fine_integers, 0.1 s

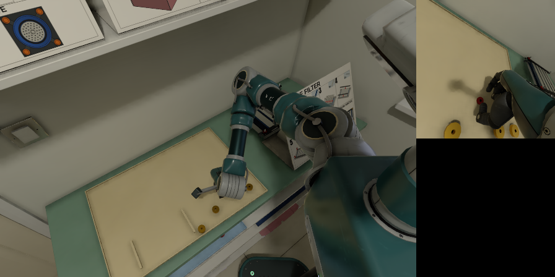R 291 -294 877, 0 0 -100, 28 -96 0, 15, tips 18 26 107, 17 68 107, 6 44 74, -10 41 66, -22 39 59. Base. Camera 259 112 1649, 8 -65 -76, -100 -4 -7
29121,-29376,87684,-31065,-4512,-77,1520,1770,2569,10662,1735,6827,10740,605,4351,7409,-1005,4068,6552,-2158,3887,5934,0,0,0

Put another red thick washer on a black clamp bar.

29208,-29375,87336,-31069,-4504,-78,1551,1761,2551,10662,1730,6829,10734,627,4350,7402,-1011,4072,6552,-2136,3886,5947,0,0,4
